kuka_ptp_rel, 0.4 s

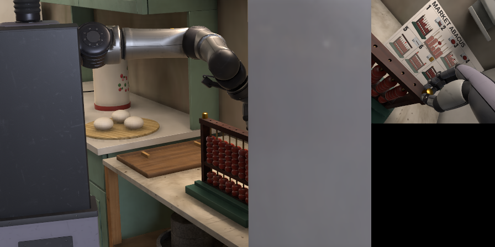R joints 146 91 -144 97 -54 101 69, -217 -519 228, -1 0 -100, 26 -96 0, 6, tips 14 29 104, 20 47 105, 5 48 105, -8 37 46. Torso joints 830. Base. Camera -1583 -54 628, 95 -20 -25, -22 -98 -3

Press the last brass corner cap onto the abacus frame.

PTP_REL {A1 -0.03, A2 -0.26, A3 0.05, A4 0.09, A5 -0.21, A6 -0.08, A7 0.02}
GRIP(0.0)
SET_thumb({thumb_x -0.5, thumb_y -3.2, thumb_z 0.8})
SET_index({index_x -0.2, index_y 1.4, index_z 0.4})
SET_middle({middle_x 0.7, middle_y 0.6, middle_z 0.7})
